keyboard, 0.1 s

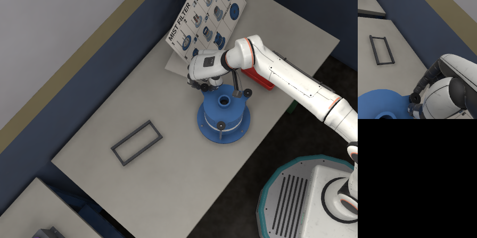R -22 1254 533, 0 100 0, -98 0 21, 10, tips 20 46 177, 22 91 178, 10 63 99, -14 59 88, -31 58 80. Camera 2308, -9 95 31, 100 9 0

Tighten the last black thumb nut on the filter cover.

> z5 thumb 0 -2 0 index 1 2 0
